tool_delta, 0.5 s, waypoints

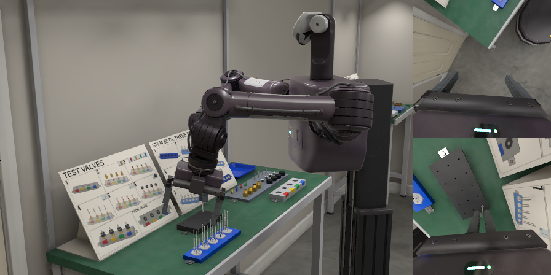R -24 644 1804, 0 100 0, -62 0 79, 11. L -50 459 1171, -24 96 12, 97 25 -2, 110. Base. Camera 1519, 0 22 97, 100 2 0

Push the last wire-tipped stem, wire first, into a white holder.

R500500500500500500489 L499500500500500500500 B500500500
